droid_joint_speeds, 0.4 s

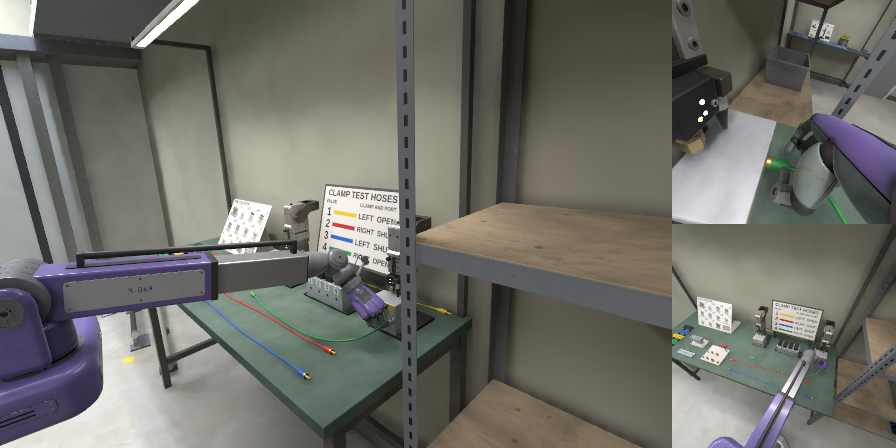R joints 3 82 216 -38 -64 109, 829 -143 51, 40 3 -92, -4 -100 -5, 3, tips 14 30 104, 18 65 104, 7 32 70, -8 29 65, -17 31 56. Torso joints 683. Base. Camera 223 -861 586, 53 82 -24, 83 -55 -6

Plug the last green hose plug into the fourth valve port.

[-0.07, 0.06, -0.186, -0.01, 0.30, 0.04, 0.89, 0.007, -0.003, 0.000, 0.000, 0.003, 0.000, 0.000, 0.005, 0.018, -0.003, 0.003, 0.016, -0.001, 0.002, 0.021, 0.000, 0.000, 0.000, 0.000]
